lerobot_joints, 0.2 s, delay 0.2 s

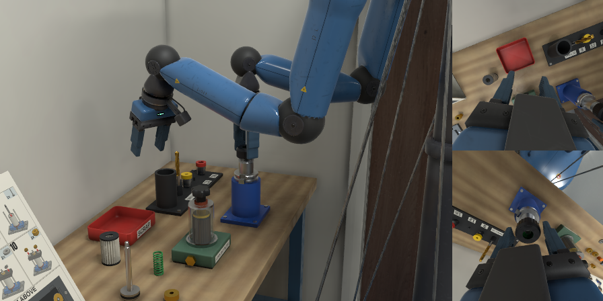R joints -38 4 105 0 -109 166, 377 16 185, 0 -1 -100, -79 62 0, 62. L joints 5 6 108 10 -95 -26, 535 217 228, 33 -14 -93, -40 -92 0, 54. Torso joints 834. Camera -238 1269 645, 45 -84 -31, -88 -47 -1
{"right_j1.pos": -38.1, "right_j2.pos": 4.5, "right_j3.pos": 104.7, "right_j4.pos": -0.3, "right_j5.pos": -109.4, "right_j6.pos": 166.2, "right_grip.pos": 66, "left_j1.pos": 4.9, "left_j2.pos": 6.3, "left_j3.pos": 107.6, "left_j4.pos": 9.7, "left_j5.pos": -95.0, "left_j6.pos": -25.7, "left_grip.pos": 58, "t1.pos": 834.4}

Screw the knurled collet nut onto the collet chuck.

{"right_j1.pos": -38.1, "right_j2.pos": 4.4, "right_j3.pos": 104.9, "right_j4.pos": -0.4, "right_j5.pos": -109.4, "right_j6.pos": 137.5, "right_grip.pos": 66, "left_j1.pos": 4.9, "left_j2.pos": 6.3, "left_j3.pos": 107.6, "left_j4.pos": 9.7, "left_j5.pos": -95.0, "left_j6.pos": -25.7, "left_grip.pos": 58, "t1.pos": 834.5}
